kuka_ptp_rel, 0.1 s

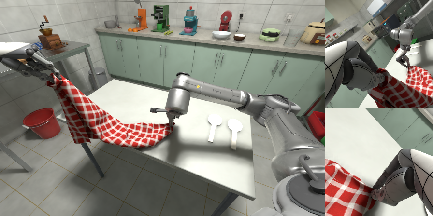R joints 49 59 -42 119 -138 99 -99, 573 -251 43, 0 0 -100, 90 -44 0, 0, tips 17 40 135, 18 56 136, 7 47 71, -11 44 62. L joints 66 56 -24 93 124 -78 -35, 633 152 323, 0 -43 -90, 0 90 -43, 0, tips 20 -57 131, 16 -72 135, 7 -49 68, -11 -46 60. Torso joints 584. Head -21 39. Camera 136 -31 533, 72 -28 -63, -36 -93 0

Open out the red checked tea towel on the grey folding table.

R: PTP_REL {A1 0.45, A2 -0.10, A3 1.33, A4 0.07, A5 0.78, A6 1.22, A7 -0.73}
R: GRIP(0.5)
R: SET_middle({middle_x 0.0, middle_y 1.0, middle_z 0.1})
L: PTP_REL {A1 -0.17, A2 -0.01, A3 -0.02, A4 0.09, A5 -0.05, A6 0.09, A7 -0.09}
L: GRIP(0.1)
SET_torso({t1 1.6})
